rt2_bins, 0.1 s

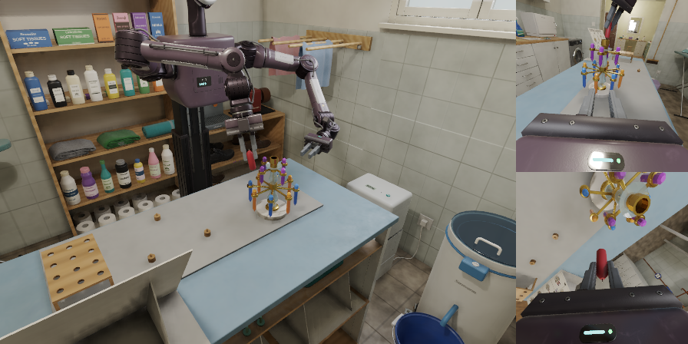R 607 -147 1095, 40 -7 -91, 57 80 19, 20. L 536 189 975, 25 -95 -17, -97 -25 0, 25. Base. Camera 1290 -660 1521, -68 54 -49, 62 79 1

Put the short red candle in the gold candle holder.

0 125 147 138 120 130 136 230 128 128 128 128 128 128 197 128 128 128
